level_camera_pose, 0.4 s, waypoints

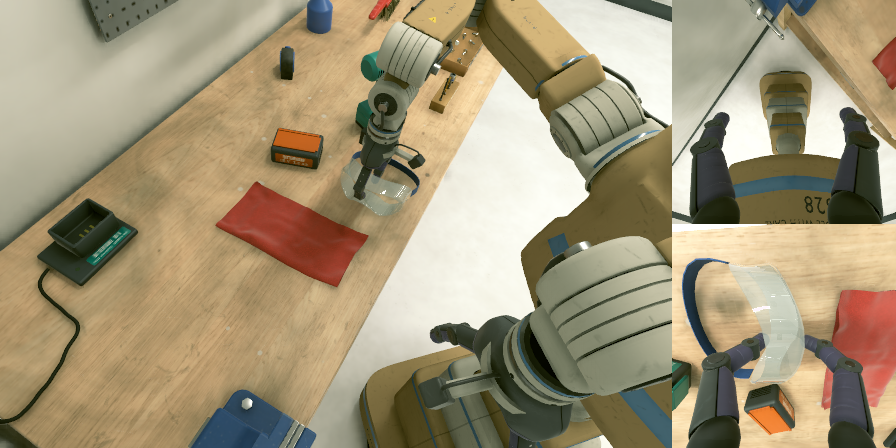R 125 648 546, -1 100 1, -57 0 -82, 36, tips 0 -25 146, 0 27 146. L 173 432 84, 0 100 0, -27 0 96, 126, tips 0 75 146, 0 -74 147. Camera 709, 7 82 56, 100 -9 0
R531662386499600501443500418036t500500500i500500500 L543608271500600500473500596126t500500500i500500500

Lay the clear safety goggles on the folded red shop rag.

R530657385499600501444500417021t500509498i500487497
